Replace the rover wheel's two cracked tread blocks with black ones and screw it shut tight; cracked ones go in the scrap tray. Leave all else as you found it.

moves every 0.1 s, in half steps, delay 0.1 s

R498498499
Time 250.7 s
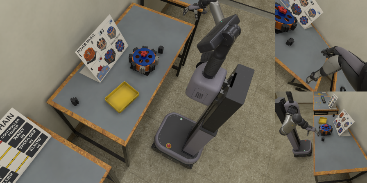C560 R602756553500600500413500549081t513490603i518589604m503590605r489590602e655760497

hold
Re499502502
R500498498e495506505
R500496498e494512510
Re493514512
Re491516514
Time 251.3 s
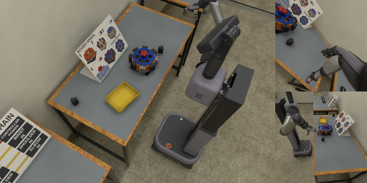C560 R602756553500600500413500549081t513490603i518589604m503590605r489590602e654761498

Re489516515
Re487518515
Re487518515
Re487518513
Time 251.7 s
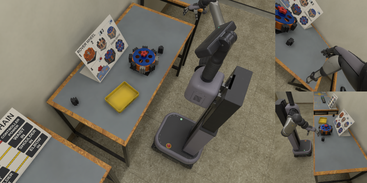C560 R602755553500600500413500549081t513490603i518589604m503590605r489590602e653764500

R498500499e488516511
Re488514511
hold
Re491510506
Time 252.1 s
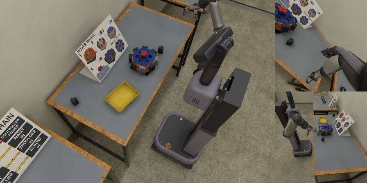C560 R602755553500600500413500549081t513490603i518589604m503590605r489590602e651767503

hold
Re497506503
hold
hold
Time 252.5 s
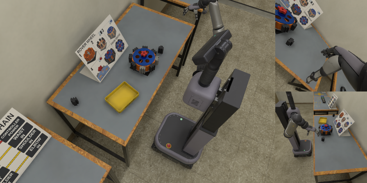C560 R602755553500600500413500549081t513490603i518589604m503590605r489590602e649768504

hold
hold
hold
R491498496500502498500
R472490494501506496500
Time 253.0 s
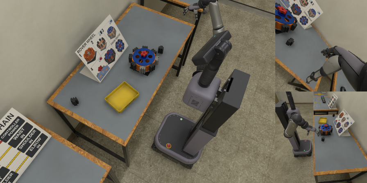C560 R602755553500600500413500549081t513490603i518589604m503590605r489590602e649768504

R444480489502514493500
R409472481506520490500
R373474469508526490500
R341482454508528492500
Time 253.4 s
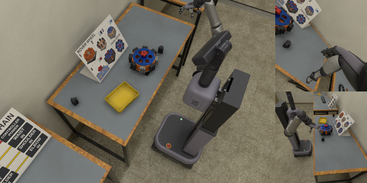C560 R592752551504600501417503556081t513490603i518589604m503590605r489590602e647764505

R314498436509528496500
R296518415510526500500
R291544394509522504500e405438517
R299570374506516507500e397454515
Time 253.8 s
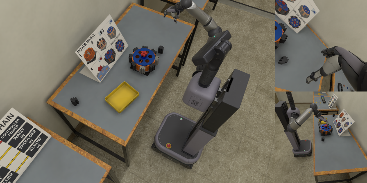C560 R560752540508599506428502570081t513490603i518589604m503590605r489590602e636751508

R316590361500510510500
R343602355495504512500
R377602359490502511500
R410592374488500511500
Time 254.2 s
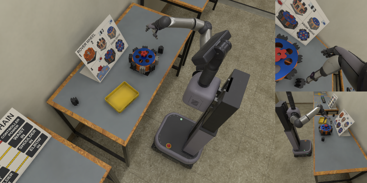C560 R529768516504600506433498574081t513490603i518589604m503590605r489590602e618743510

R439572400490498509500e442502498
R465548430
R483524463
R494508485498500500500
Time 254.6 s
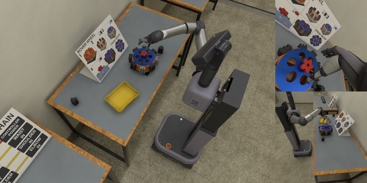C560 R518780500500600501432499574081t513490603i518589604m503590605r489590602e606742509

R499500494498500500500
hold
hold
hold
hold
